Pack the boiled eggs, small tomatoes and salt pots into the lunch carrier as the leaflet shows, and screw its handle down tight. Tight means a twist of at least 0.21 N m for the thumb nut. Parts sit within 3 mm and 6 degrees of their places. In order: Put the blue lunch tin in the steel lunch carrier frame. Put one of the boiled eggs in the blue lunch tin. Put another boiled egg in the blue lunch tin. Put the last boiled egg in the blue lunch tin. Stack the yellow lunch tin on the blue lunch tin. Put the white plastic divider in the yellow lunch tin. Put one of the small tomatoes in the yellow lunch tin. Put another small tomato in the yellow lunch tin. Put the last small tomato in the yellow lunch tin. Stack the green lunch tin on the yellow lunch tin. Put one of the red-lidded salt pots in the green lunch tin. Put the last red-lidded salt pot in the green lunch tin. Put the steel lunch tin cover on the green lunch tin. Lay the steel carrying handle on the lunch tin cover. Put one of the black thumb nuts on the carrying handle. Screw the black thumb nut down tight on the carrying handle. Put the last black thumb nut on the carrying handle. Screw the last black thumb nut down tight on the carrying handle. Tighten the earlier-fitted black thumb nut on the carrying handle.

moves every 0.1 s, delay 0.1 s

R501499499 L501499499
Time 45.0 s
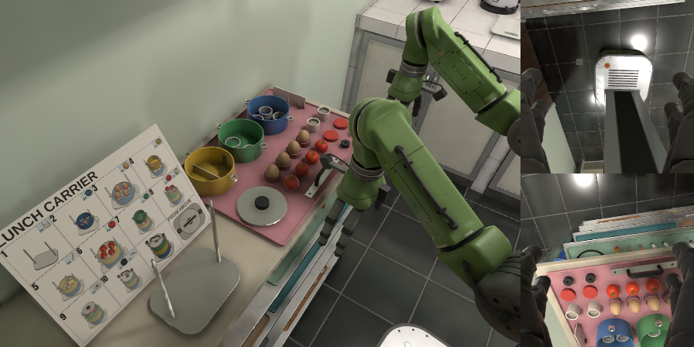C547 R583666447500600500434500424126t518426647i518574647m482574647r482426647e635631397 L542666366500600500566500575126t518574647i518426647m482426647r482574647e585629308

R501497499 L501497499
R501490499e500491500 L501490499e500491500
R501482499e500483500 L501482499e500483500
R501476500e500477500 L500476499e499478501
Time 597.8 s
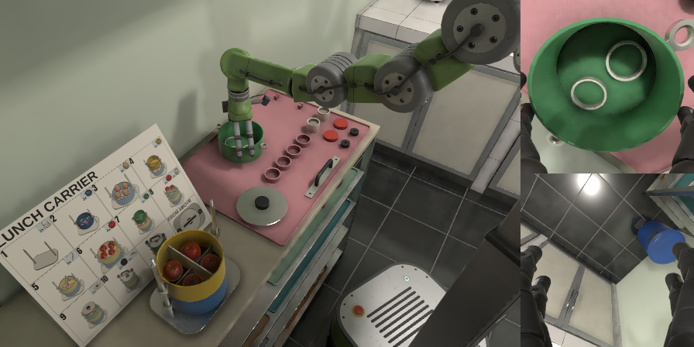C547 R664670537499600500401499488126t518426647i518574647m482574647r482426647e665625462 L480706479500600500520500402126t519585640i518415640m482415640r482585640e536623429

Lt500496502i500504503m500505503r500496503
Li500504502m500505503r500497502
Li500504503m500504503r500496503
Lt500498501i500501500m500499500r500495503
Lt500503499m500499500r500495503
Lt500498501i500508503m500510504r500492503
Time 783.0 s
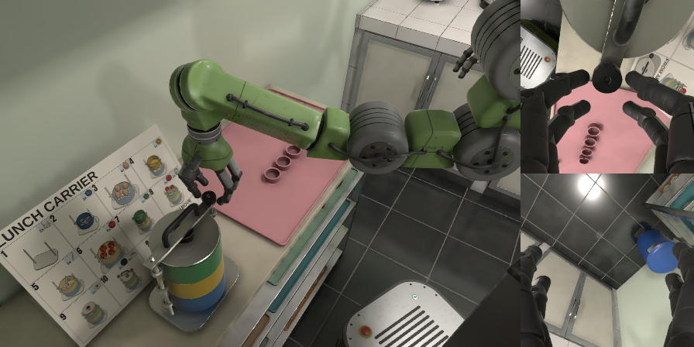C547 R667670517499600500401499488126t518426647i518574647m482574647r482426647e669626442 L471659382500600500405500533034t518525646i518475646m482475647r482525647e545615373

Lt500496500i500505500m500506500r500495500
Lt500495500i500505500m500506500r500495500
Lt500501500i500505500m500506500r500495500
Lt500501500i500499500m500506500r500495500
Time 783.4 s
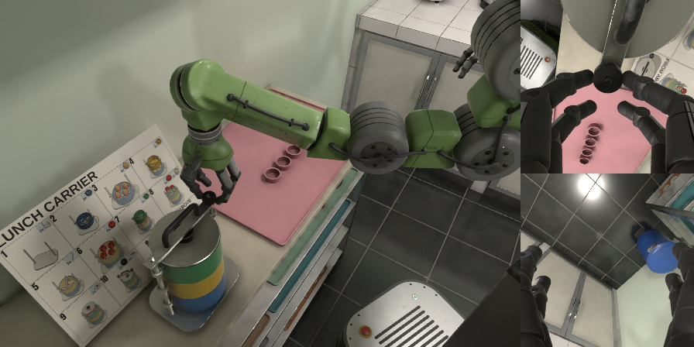C547 R667670517499600500401499488126t518426647i518574647m482574647r482426647e668626443 L471659382500600500405500533025t518521647i518479647m482482647r482519647e545615373

Lm500506500r500495500
Li500499500m500506500r500495500
Lm500506500r500495500
Lm500506500r500495500
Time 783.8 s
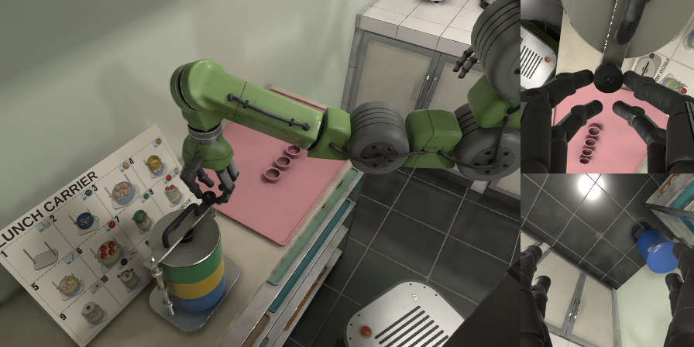C547 R667670517499600500401499488126t518426647i518574647m482574647r482426647e669626442 L471659382500600500405500533028t518522647i518479647m482489647r482513647e545615373

Lm500506500r500495500
Lr500495500
Lr500495500
Lt500494498i500509497m500508496r500493496
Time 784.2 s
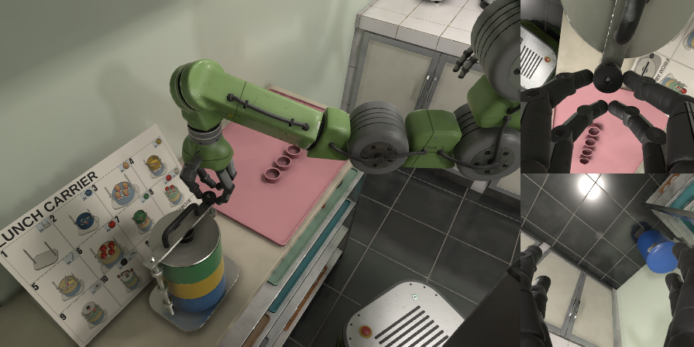C547 R667670517499600500401499488126t518426647i518574647m482574647r482426647e668626443 L471659382500600500405500533028t518522647i518478647m482494647r482508647e545615373

Lt500484494i500522491m500521488r500480489
Lt500476490i500533484m500532479r500470480
Lt500475489i500535482m500534477r500468479
hold
Lm500532478
hold
L501499499500501500500
L502499499500507500500
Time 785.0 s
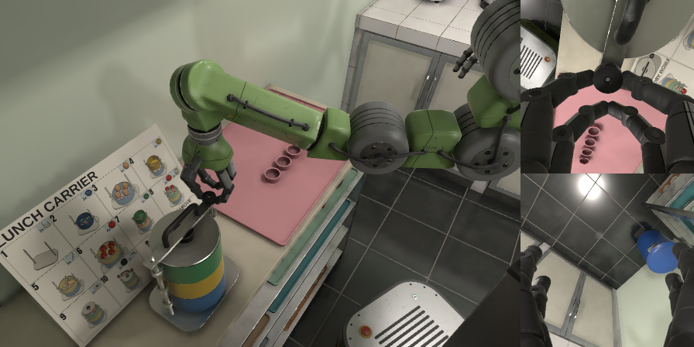C547 R667670517499600500401499488126t518426647i518574647m482574647r482426647e669626442 L471659382500600500405500533021t518519646i518482646m482497646r482506645e545615373

L503499499500514500500
L503499499500512500500
hold
L501499499
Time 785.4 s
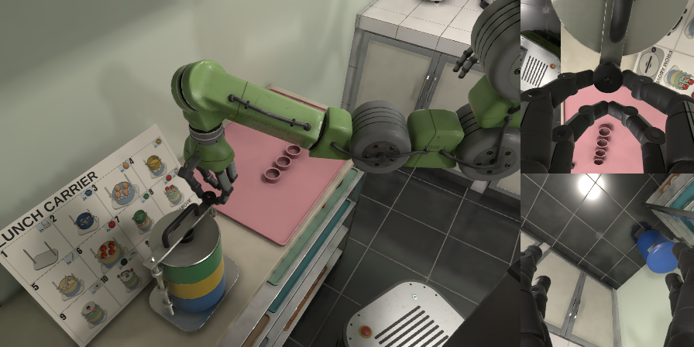C547 R667670517499600500401499488126t518426647i518574647m482574647r482426647e669626442 L472659381500600500411500545022t519519646i518481646m482497646r482506645e546615373

hold
L501499499500502500500
L502499498500509500500
L503499498500514500500
L503499498500512500500
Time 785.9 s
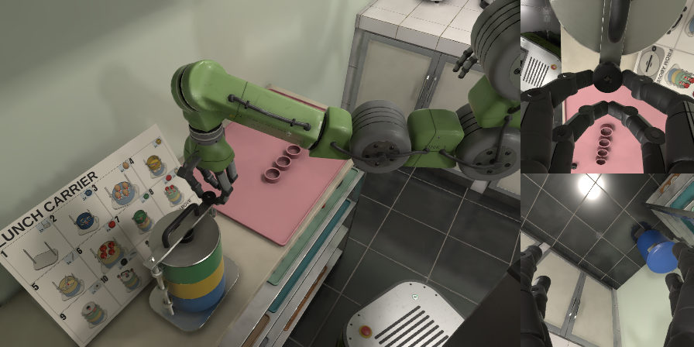C547 R667670517499600500401499488126t518426647i518574647m482574647r482426647e669626442 L472659381500600500412500548022t519519646i518481646m482497646r482506645e546614373

hold
hold
hold
Lt499482492i501527488m500526484r500475485
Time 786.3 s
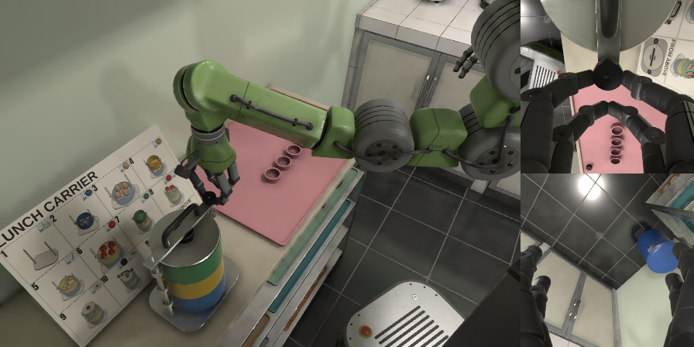C547 R667670517499600500401499488126t518426647i518574647m482574647r482426647e669626442 L473659381501600500418500557021t519519646i518482646m482497646r482506645e547614373

Lt499486495i501521492m500521489r500480490
Lt499489496i501517494m500517491r500484492
Lt500491497i501514495m500514493r500487494
Lt500493497i501512496m500512494r500489495
Lt500493498i501511497m500511495r500490496
Lt499494498i502509497m500509495r500491496
Lt499494498i502509497m500509496r500492496
Lt500496499i501506498m500506497r500494498
Lt500499499i500502499m500502499r500498499
Lt501501500i500499500m500499500r500501500
Lt500501500i500499500m500499500r500501500
L500499498t500502500i500499500m500499500r500502500
Lt500503500i500498500m500498500r500502500
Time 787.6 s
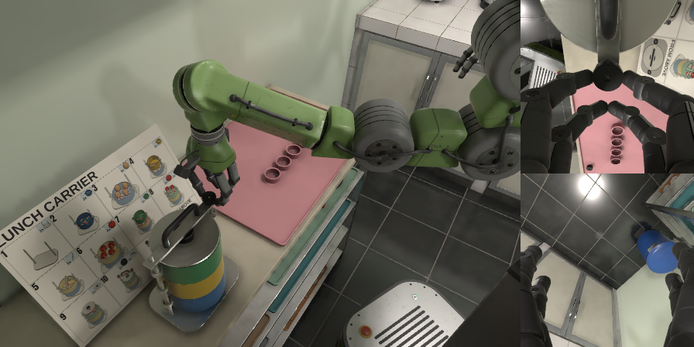C547 R667670517499600500401499488126t518426647i518574647m482574647r482426647e668626443 L473659381501600500418500557026t519521646i518479647m482494647r482509646e547614373

Lt500506500i500495500m500493500r500507500
Lt500507500i500492500m500484500r500516500
Lt500504500i500495500m500482500
Lt500501500i500499500r500511500
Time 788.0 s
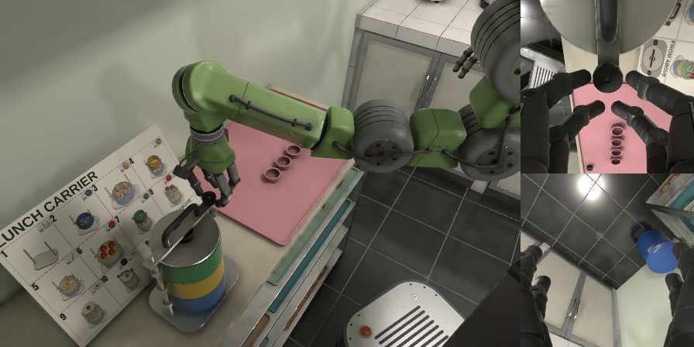C547 R667670517499600500401499488126t518426647i518574647m482574647r482426647e668626443 L472659381501600500418500557037t519527646i518474647m482488647r482515646e547614373

Lt500498500i500502500
hold
Lt500498500
hold
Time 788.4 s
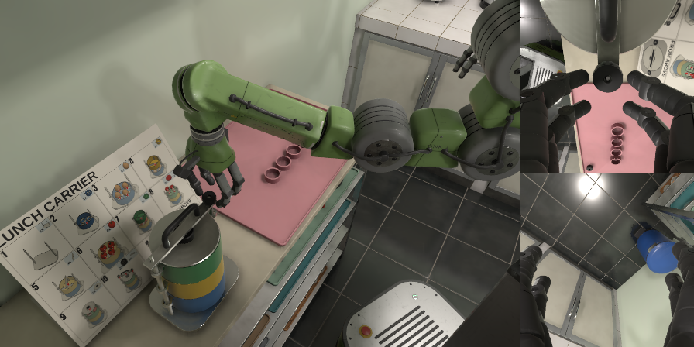C547 R667670517499600500401499488126t518426647i518574647m482574647r482426647e668626443 L472659381501600500418500557037t519526646i518474647m482474647r482526646e547614373

hold
Lt500502501i500498501m500497501r500503501
Lt500514503i500486503m500486503r500514503
Lt500527504i500469503m500469503r500530503
Lt500538501i500460500m500459500r500541500
Lt500534497i500465497m500466497r500534497
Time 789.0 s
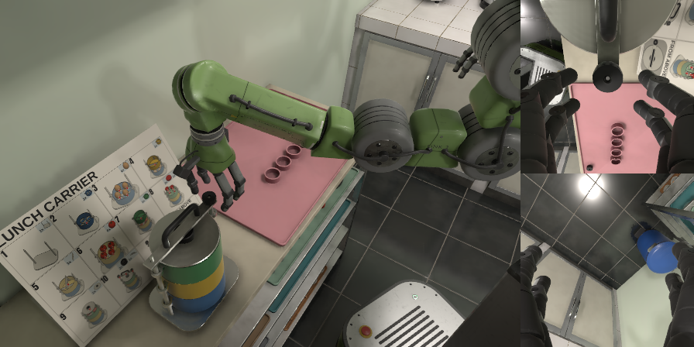C547 R667670517499600500401499488126t518426647i518574647m482574647r482426647e668626443 L472659381501600500418500557075t519546651i518454651m482454651r482545650e547614373

Li500479496m500479496r500521496
Lt500510497
hold
hold
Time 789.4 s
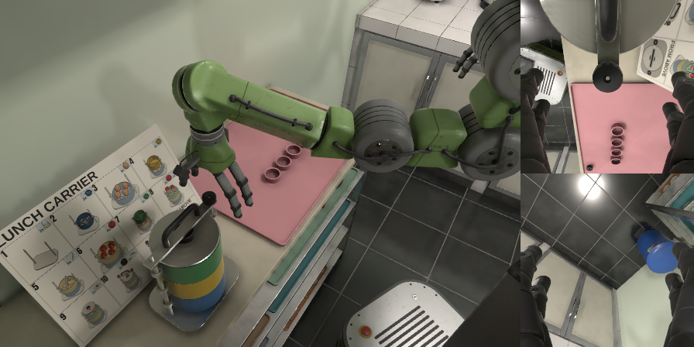C547 R667670517499600500401499488126t518426647i518574647m482574647r482426647e668626443 L472659381501600500418500557126t519574647i518427647m482427647r482573647e547614373

Lt500489500i500504500m500505500r500495500
Lt500486500i500510500m500510500r500489500
Li500511500m500511500r500488500
Lt500493499i500510499m500510499r500489499
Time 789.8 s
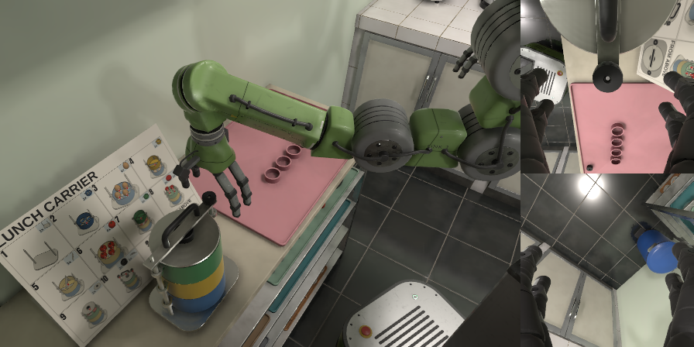C547 R667670517499600500401499488126t518426647i518574647m482574647r482426647e668626443 L472659381501600500418500557113t519563647i518434647m482434647r482565647e547614373

Lt500495500i500510500m500510500r500489500
Lt500495500i500511500m500511500r500488500
Lt500495500i500511500m500512500r500488500
Lt500494500i500511500m500511500r500488500
